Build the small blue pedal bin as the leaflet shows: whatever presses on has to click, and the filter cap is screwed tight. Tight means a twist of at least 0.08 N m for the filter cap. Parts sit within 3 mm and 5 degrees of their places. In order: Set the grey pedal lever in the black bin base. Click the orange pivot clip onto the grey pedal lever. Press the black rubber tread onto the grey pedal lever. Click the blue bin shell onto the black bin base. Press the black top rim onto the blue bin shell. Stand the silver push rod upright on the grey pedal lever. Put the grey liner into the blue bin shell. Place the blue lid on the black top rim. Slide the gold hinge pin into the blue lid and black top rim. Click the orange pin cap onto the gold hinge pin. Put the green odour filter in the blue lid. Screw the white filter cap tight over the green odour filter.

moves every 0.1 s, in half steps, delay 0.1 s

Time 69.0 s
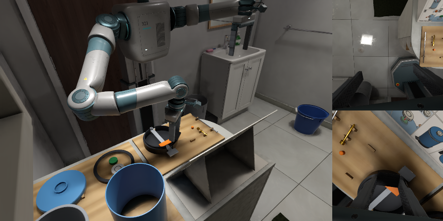C534 R502642408493599511452506412054e424579388 L592571490500600500426500433128e622523567

R479546439494588511500
R483546462496558509500
R490532480
hold
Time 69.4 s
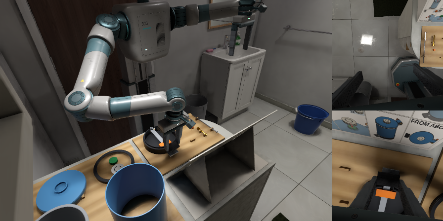C534 R499649398492599512418501443054e419582389 L592571490500600500426500433128e622523567

hold
hold
hold
R499498502500500497500
R498502499502500494500
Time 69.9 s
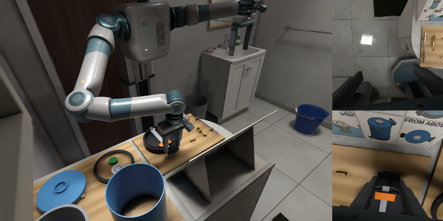C534 R499650398492599512416500446054e419582389 L592571490500600500426500433128e622523567

R500506497506500489500
R498508496508500486500
R498510493510500483500
R498510493509500484500
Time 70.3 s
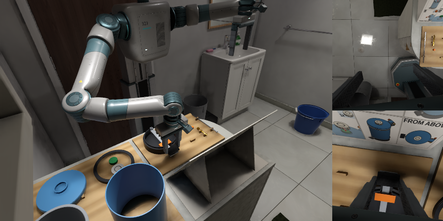C534 R499651397497599515416505446054e417583390 L592571490500600500426500433128e622523567

R499510494507500488500
R500508497
R500506500
hold
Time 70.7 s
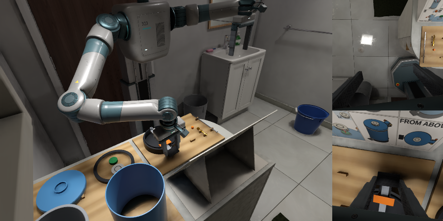C534 R499653396503598518417513446054e412583391 L592571490500600500426500433128e622523567

R503500502
R504498505
R504500505498500503500
R502502504494500508500
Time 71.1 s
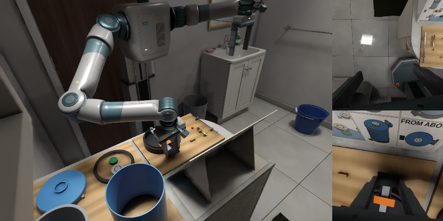C534 R500653396503598518417513446054e412583391 L592571490500600500426500433128e622523567

R500504503489500514500
R499508502488500519500
R497510500490500517500
R496512502
